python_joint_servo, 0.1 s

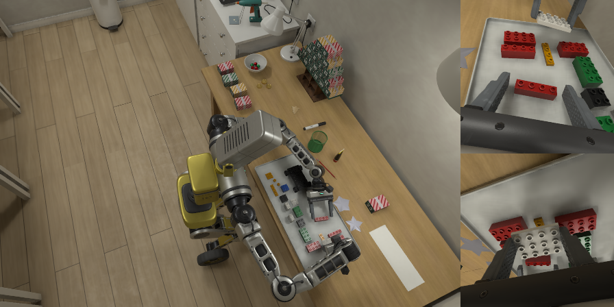R joints 83 80 -79 96 -75 85 -77, 421 -385 68, 8 30 -95, -99 -5 -10, 63. L joints 75 -1 -90 66 122 -35 126, 445 -242 37, -9 -87 -49, -99 10 -1, 78. Torso joints 233. Base. Camera -115 -569 1454, 14 46 -88, 97 -24 2
right.servo_j([1.455, 1.390, -1.374, 1.682, -1.310, 1.483, -1.343])
right.gripper.move(0.063)
left.servo_j([1.318, -0.020, -1.572, 1.153, 2.121, -0.616, 2.201])
left.gripper.move(0.078)
torso.move(0.233)
base.move(0.000, 0.000, 0.000)

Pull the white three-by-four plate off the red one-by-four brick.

right.servo_j([1.451, 1.352, -1.393, 1.632, -1.410, 1.577, -1.413])
right.gripper.move(0.053)
left.servo_j([1.400, 0.046, -1.552, 1.248, 2.121, -0.645, 2.287])
